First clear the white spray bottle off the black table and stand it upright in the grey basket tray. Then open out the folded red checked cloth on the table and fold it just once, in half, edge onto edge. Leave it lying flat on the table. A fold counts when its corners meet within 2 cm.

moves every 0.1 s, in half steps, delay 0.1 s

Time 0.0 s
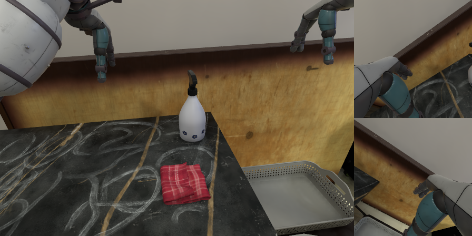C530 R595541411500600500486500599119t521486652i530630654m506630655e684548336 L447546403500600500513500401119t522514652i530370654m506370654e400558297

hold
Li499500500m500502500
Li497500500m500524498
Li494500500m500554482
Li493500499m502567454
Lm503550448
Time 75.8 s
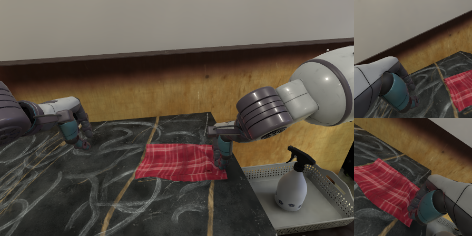C530 R528607369494600499487500599000t520551653i529563655m505561653e647526360 L438581364514594530513529405007t521461653i523422655m509446593e380520221

R558436518499500506500i500496498
R573434521498500507500
R580430524497500510500i500496498
R579430522497500510500t501502500i500498499m500501501e602478432
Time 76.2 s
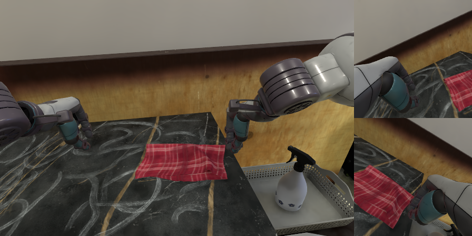C530 R538594373491600499487499599000t521551653i530564655m506562653e662519352 L438581364514594531513529405007t521461653i523422655m509446593e380520221

R574434523499500508500t501501499e591478431
R565440520498500507500i500498499e576486438
R551454516499500506500e557492450
R534470511498500504500
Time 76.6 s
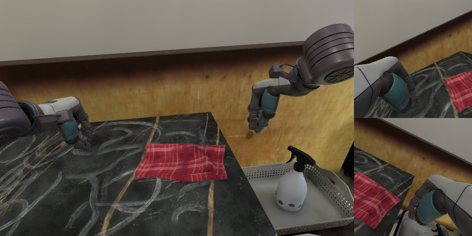C530 R553580377484599498487500599000t521550652i530565655m506563654e681516338 L438580364514594531513529405007t521461653i523422655m509446593e380520221

R518486506
hold
hold
hold
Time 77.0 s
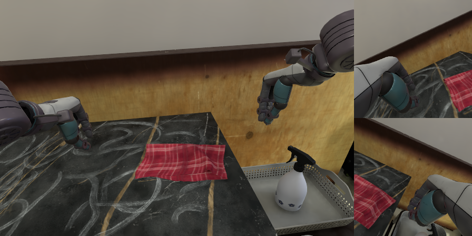C530 R558576379483598498487500599000t521550652i530565654m506563654e686515333 L438581364514594530513529405007t521461653i523422655m509446593e380520221

hold
Rt500498500i500503500m499504500
Rt500490501i500511501m499512501
Rt500486501i500517502m500515500
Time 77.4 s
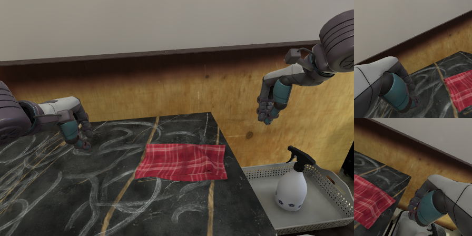C530 R558576379483598498487500599000t521549652i530566654m506565654e686515333 L438581364514594530513529405007t521461653i523422655m509446593e380520221

Rt500487501i500513500m500513500
hold
Rt501498500i500501499
hold
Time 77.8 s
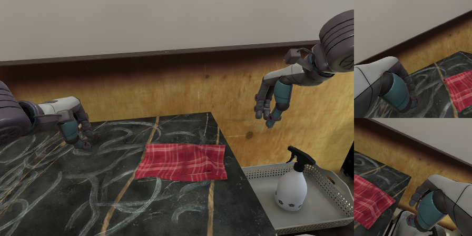C530 R558576379483598498487500599024t521536653i530580655m506580654e686515333 L438581364514594530513529405007t521461653i523422655m509446593e380520221

hold
hold
hold
hold
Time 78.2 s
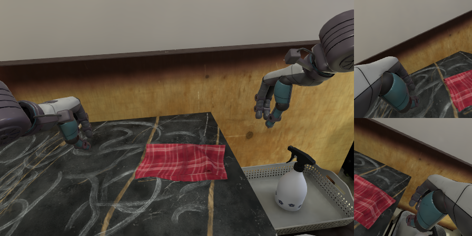C530 R558576379483598498487500599024t521536653i530580655m506580654e686515333 L438581364514594530513529405007t521461653i523422655m509446593e380520221

hold
hold
hold
hold
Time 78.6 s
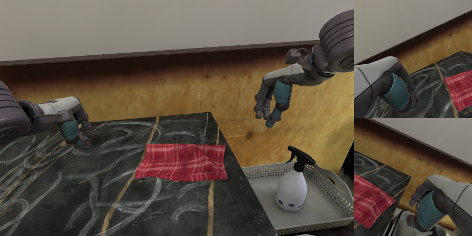C530 R558576379483598498487500599024t521536653i530580655m506580654e686515333 L438581364514594530513529405007t521461653i523422655m509446593e380520221

done
